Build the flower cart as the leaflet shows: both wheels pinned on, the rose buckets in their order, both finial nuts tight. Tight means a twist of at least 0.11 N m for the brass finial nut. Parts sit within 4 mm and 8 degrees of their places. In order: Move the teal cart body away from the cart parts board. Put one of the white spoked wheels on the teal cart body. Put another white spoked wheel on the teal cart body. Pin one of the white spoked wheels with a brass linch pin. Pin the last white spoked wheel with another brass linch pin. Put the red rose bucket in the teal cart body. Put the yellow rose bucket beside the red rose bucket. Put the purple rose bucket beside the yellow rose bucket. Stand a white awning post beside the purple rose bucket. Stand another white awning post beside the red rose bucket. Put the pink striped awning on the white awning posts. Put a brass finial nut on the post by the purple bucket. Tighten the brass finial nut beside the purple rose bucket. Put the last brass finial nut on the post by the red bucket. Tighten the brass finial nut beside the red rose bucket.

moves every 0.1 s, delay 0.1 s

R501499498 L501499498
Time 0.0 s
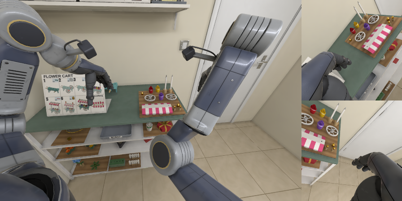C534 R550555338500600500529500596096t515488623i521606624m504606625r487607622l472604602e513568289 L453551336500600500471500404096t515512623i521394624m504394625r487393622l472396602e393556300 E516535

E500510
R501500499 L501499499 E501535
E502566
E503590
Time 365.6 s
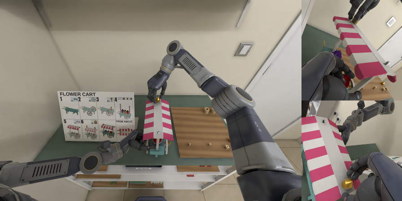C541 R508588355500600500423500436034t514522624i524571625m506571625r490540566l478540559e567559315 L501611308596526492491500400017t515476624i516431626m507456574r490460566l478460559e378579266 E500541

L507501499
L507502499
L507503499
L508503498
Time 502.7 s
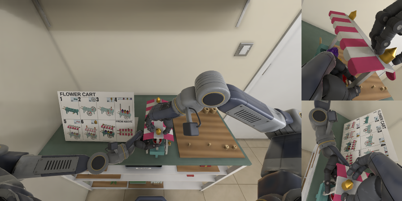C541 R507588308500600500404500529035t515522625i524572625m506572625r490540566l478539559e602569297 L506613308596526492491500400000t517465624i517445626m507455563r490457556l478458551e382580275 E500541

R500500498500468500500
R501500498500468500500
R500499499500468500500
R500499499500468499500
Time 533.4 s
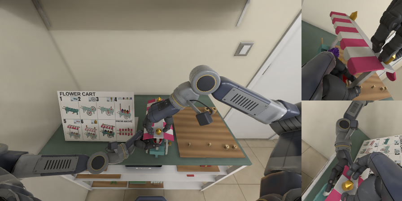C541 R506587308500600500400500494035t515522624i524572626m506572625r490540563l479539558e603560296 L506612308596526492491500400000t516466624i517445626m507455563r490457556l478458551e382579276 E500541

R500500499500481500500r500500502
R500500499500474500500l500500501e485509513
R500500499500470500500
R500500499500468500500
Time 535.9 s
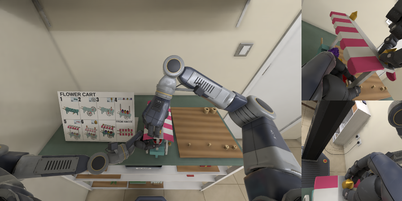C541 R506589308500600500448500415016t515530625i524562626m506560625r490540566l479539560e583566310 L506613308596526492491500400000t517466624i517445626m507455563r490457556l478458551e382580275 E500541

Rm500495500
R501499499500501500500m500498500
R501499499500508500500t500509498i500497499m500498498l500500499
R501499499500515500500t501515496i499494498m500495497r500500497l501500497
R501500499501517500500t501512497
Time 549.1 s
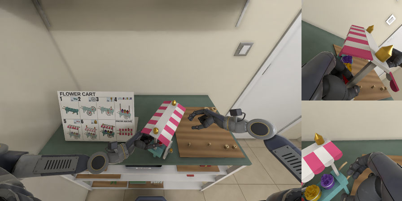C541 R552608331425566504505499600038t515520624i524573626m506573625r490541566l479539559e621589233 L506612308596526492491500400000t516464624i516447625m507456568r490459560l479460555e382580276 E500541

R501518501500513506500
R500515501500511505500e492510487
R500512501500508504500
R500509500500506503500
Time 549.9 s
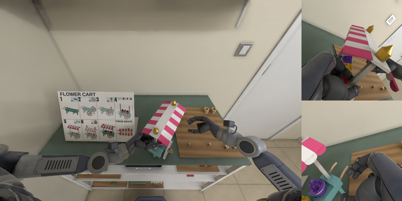C541 R552618333421557522527500596038t515520624i524573626m506573625r490541566l479539559e615598224 L506613308596526492491500400000t515464624i516447625m507456568r490459560l479460555e382580276 E500541

hold
hold
R498500499
hold
R499499499
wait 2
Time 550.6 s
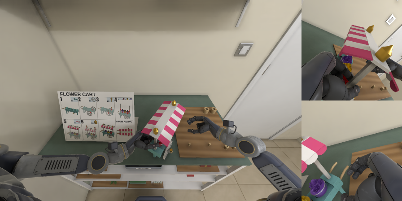C541 R552618333421557522527500596038t515520624i524573626m506573625r490541566l479539559e615598224 L506613308596526492491500400000t515464624i516447625m507456568r490459560l479460555e382580276 E500541

R498501500t500504500i500495500m500496500
R497504500m500495500 Lt500499500i500501500
R495505501t500504500i500494500m500495500 Lt500501500i500499500
R494506501t500504500i500494500m500495500 Lt500502500i500498500
R494507502t500504500i500494500m500495500 L495499500t500503500i500496500
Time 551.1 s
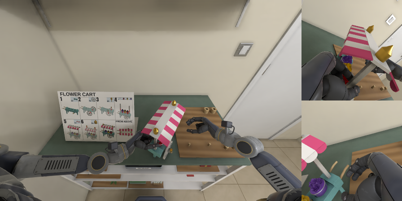C541 R551619334421557522527501596029t515524624i524568626m506569625r490541566l479539559e614599225 L506613308596526492491500400000t515465624i516446625m507456568r490459560l479460555e382580276 E500541

R495507502501501500500t500504500i500494500m500495500 L490498501t500504500i499495500
R494507501t499504500i500494500m500495500 L486497501t500513500i499486500m500500502r500500502l500500502
R494507501t499504500i500494500m500495500 L483496501t500514500i499487500m500501503r500501504l500501503
R494507502t500504500i500494500m500495500 L481495501t500509500i499489500m500501504r500501505
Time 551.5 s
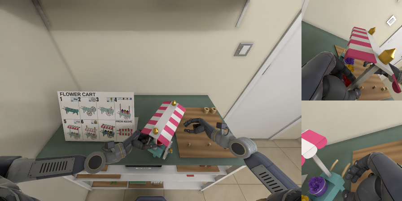C541 R548623335421557523528500596018t515528624i524561626m506563625r490541566l479539559e613602226 L502612309596526492492500400008t515471624i516440625m507456569r490459560l479460555e379580270 E500541

R493507502t500504500i500494500m500495500e499505506 L480495500t500501500i500496500r500501503l500501503
R494507502t500504500i500494500m500495500 L480496500t500497500i500499500m500500502r500500502
R495508501t500505500i500495499m500495500 L479496501m499499502
R494508501500501500500t500505500m500495500 L479496501
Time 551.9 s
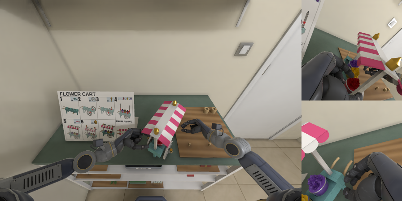C541 R545626336421557523528500596006t515533624i524554626m506557625r490541566l479539559e612604228 L494610309596526492492500400020t515479624i515430625m507457573r490460565l478461559e376587249 E500541

R494507501t500505500m500495500 L480495501
R495507501t500505500 L482496501
R495507502t500505500 L485497501
R496504501t500502499i499500500m500498499 L488498500
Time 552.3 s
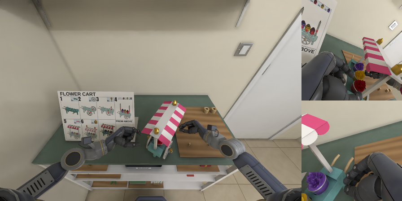C541 R543629337421557523528500596000t515539624i524550625m506551626r490541566l479539559e610608229 L485608311596526492492500400019t515477624i515430625m506456574r490460566l478461559e382599230 E500541

R497502500t501510497i498495499m499495498r500500499l500501499 L490498499
R498501499t502517493i497491497m499492495r500500497l500500498
Rt502522490i497489495m499490494l501500497 L499499499
Rr500500497l501501497
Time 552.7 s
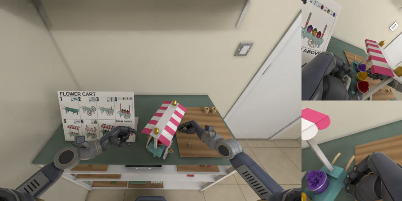C541 R542631338421557523528500596000t515542624i523550625m506549625r490541565l479539558e609609230 L481608311596526492492500400019t515477624i515430625m506456574r490460566l478461559e384600225 E500541

Rr500500497l501501497
R500499500r500500497 L499499499500501500500
R500500501r500500497l500500498 L497493500500503502500
R499501503r500501497l500500498 L494486502501505505500
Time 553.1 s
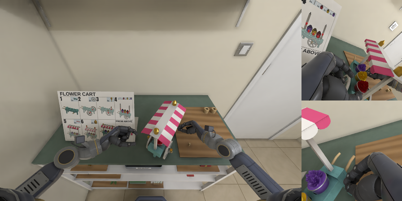C541 R542631338421557523528500596000t516543623i523550625m508548624r490541561l479540555e608609230 L481608311596526491491500400019t515477624i515430625m506456574r490460566l478461559e384600226 E500541

R498500505l500500498 L492480503501507507500
R497500505r500501498l500501498 L492476503502509509500
R496500505r500501498 L492473504503511510500
R496500505 L491472505503511510500
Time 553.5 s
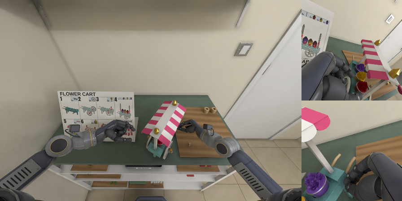C541 R541631340421557523528500596000t516543623i523550625m508548624r490541558l479540552e608610232 L477600312591536482480500402019t515477624i515430625m506456574r490460566l478461559e378591234 E500541

R496500506499499499500t502520491r499501499l500501499 L492473506503511510500e490472529
R495500506499498499500r499501499 L494475507503511510500
R495500505500497500500 L496477507503511509500
R495500504501496500500 L498479506504511508500
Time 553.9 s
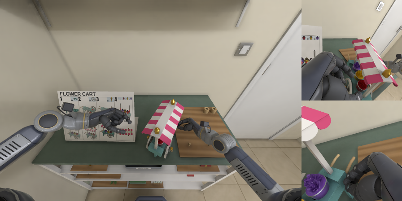C541 R539631343421558521527501596000t516543623i523550625m508548624r490542556l478542551e608611237 L473589314580552469464500407019t515477624i515430625m506456574r490460566l478461559e373579247 E500541

R494499504501496500500 L500481506505511508500
R493498504500496500500 L501483506505510508500e502478526
R494499505500497500500 L503485506505510508500
R495499505500497500500 L504486507505511508500
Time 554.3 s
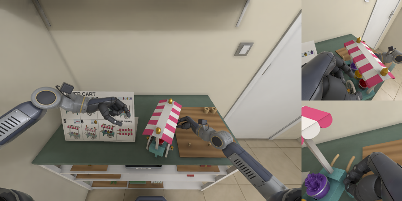C541 R536631345420558517521500598000t516543623i523550625m508548624r490543556l478542551e610609242 L472581317566564461449500414019t515477624i515430625m506456574r490460566l478461559e374569259 E500541

R494499505500497500500e504494513 L506487509505511507500
R494500505500497500500 L507488510506511507500
R494500505500497500500 L508488509507511507500
R493499505500497500500 L509488509507511507500
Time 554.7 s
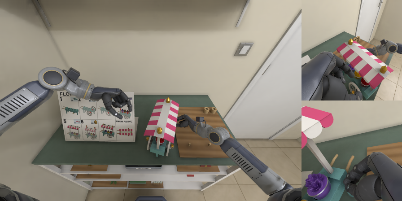C541 R534631347419558513517501599000t516543623i523550625m508548624r490543556l478542551e611607247 L474576321553573457437500422019t515477624i515430625m506456574r490460566l478461559e377562271 E500541

R493499504501497500500 L511489510507511507500
R493500503501497500500 L512490511508512507500e518482527
R493500503500497500500 L514490511508512506500
R493499503500497500500 L515491511508512506500
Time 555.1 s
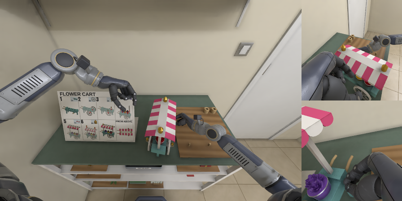C541 R531631349419558509511500599000t516543623i523550625m508548624r490543556l478542551e611606252 L478571326535584458423501437019t515477624i515430625m506456574r490460566l478461559e384554283 E500541

R493499503500497500500 L515493513509512506500
R493499503500497500500 L516494513509512505500
R493499503500497501500 L516496512508511504500
R494500502500497500500 L514498510508510504500
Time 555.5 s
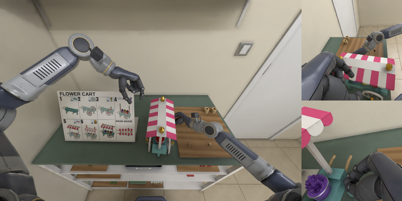C541 R528631351418558505506500600000t516543623i523550625m508548624r490543556l478542551e611605256 L485568332520591464412500452019t515477624i515430625m506456574r490460566l478461559e394549294 E500541

R495500501 L512498507507508503500e516492512
R496499501500499500500 L508498505505505502500
R498499500 L504499502502503501500
hold
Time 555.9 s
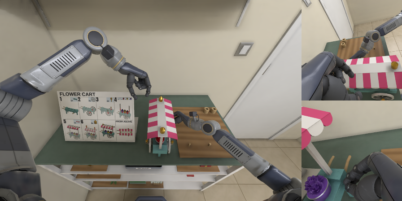C541 R526632352418557502503501600000t516543623i523550625m508548624r490543556l478542551e610605259 L490568337511595471407500464019t515477624i515430625m506456574r490460566l478461559e401546300 E500541

hold
hold
hold
hold
L498500499
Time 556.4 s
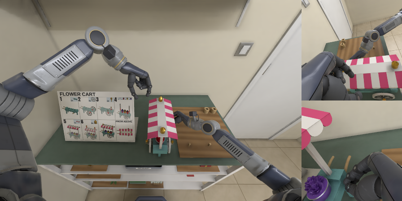C541 R526632352418557502503501600000t516543623i523550625m508548624r490543556l478542551e610606259 L490568337511595471406500465019t515477624i515430625m506456574r490460566l478461559e402546300 E500541

hold
hold
hold
R504499499 L503500501502501500500
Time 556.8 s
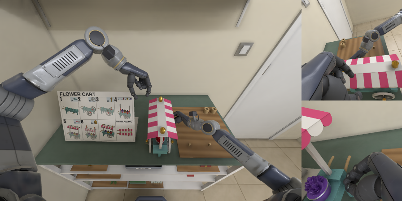C541 R526632352418557502503501600000t516543623i523550625m508548624r490543556l478542551e610606259 L490568337511595471406500465019t515477624i515430625m506456574r490460566l478461559e402547300 E500541

R509499500 L507500503503503501500
R514497500e503497496 L510500506504505501500
R516494499 L512501507505506501500
R518490498501499500500 L514502508506507501500
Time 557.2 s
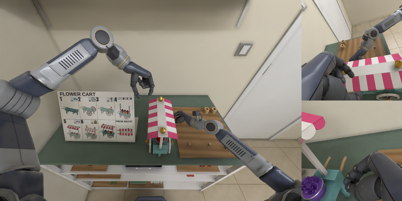C541 R530631352418557502503501600000t516543623i523550625m508548624r490543556l478542551e611605257 L493568340508596475405501470019t515477624i515430625m506456574r490460566l478461559e405546302 E500541

R519486498501498499500 L514501509506507501500
R521477496500495498500 L513501509505507501500
R521468492500491497500e512481502 L512502508505507501500
R519460489500488496500 L512503507505506501500e515497507
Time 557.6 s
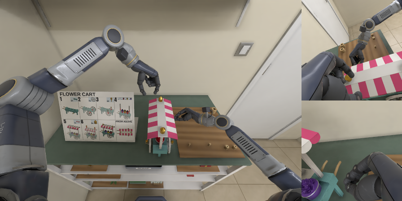C541 R539623351419559498498500600000t516543623i523550625m508548624r490543556l478542551e613602254 L499569344504598482402501481019t515477624i515430625m506456574r490460566l478461559e412546307 E500541

R515456487501486496500 L511502507505505501500
R508461486501485496500 L510502507505505501500
R503468487500486496500 L509503506505505501500
R500472488500486497500e504482514 L509503505504505500500
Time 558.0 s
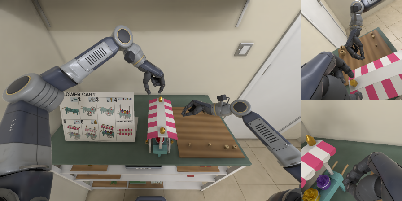C541 R545606345426564483477500597000t516543623i523550625m508548624r490543556l478542551e618592257 L504571348501599489401500489019t515477624i515430625m506456574r490460566l478461559e418546310 E500541

R497474489501486498500 L508503505504504500500
R495476489501487498500 L507503505504503500500
R493476488501487498500 L505503504503503500500
R493477489501486498500e500484517 L504503503502503500500
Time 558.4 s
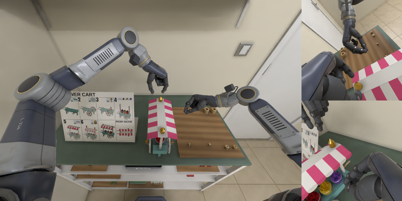C541 R544595339433567469458500591000t516543623i523550625m508548624r490543556l478542551e619585262 L508573351501600494400500495019t515477624i515430625m506456574r490460566l478461559e423546311 E500541

R493479489501486498500 L504503503502502500500
R491479488501486498500 L504503503502502500500
R489479487501485498500 L504503502502502500500
R486482487501485498500 L503504501
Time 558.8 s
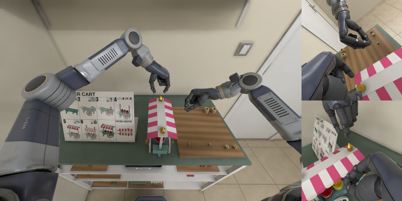C541 R541586334443570457439500579000t516543623i523550625m508548624r490543556l478542551e619578269 L510574353500600497400500499019t515477624i515430625m506456574r490460566l478461559e426547312 E500541

R484483487501484499500 L502505502501501500500
R481483487501484499500e490486523 L502505502502501500500
R479484487501484499500 L502505502502501500500
R476487486501483499500 L502504501
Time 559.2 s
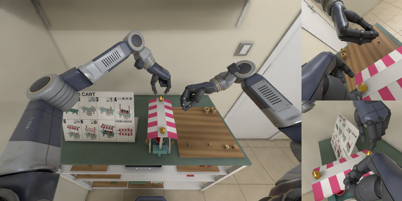C541 R535578328457572446422500562000t516543623i523550625m508548624r490543556l478542551e615573278 L512576354500600499400500500019t515477624i515430625m506456574r490460566l478461559e427548313 E500541

R473490486501483500500 L501504501
R473493487501485500500e482493524 L500505500501501500500
R475495489500487500500 L500504500
R479496491500489500500 L500503499
